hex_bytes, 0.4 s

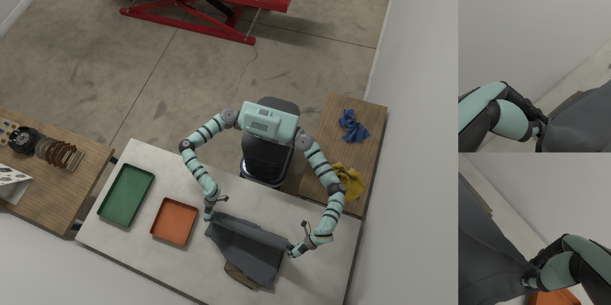R -249 1432 170, -6 99 -16, -37 -17 -91, 0, tips 13 32 105, 18 43 105, 3 41 105. L 149 1342 6, -42 91 2, 58 26 77, 0, tips 10 -34 104, 19 -41 105, 4 -39 104. Base. Camera 1580, -9 93 36, 99 10 0

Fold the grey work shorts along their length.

7FA918833800800800FFF8008008008008008008008008007A76F2829800800800FFF8008008008008008008008008006D28007FF
